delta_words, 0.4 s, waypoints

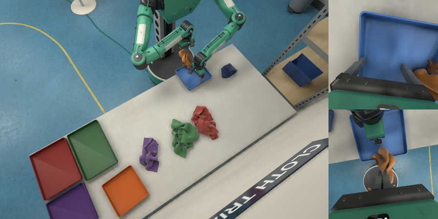R 149 1090 869, 8 99 -12, -85 0 -53, 2. L 236 1209 730, 3 100 -5, -53 6 85, 106. Base. Camera 2015, -1 94 35, 100 1 0

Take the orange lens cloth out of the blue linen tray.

R left 11 away 17 tipaway 0 close 1 L left 10 down 9 away 18 tipaway 0 open 2 B500500500
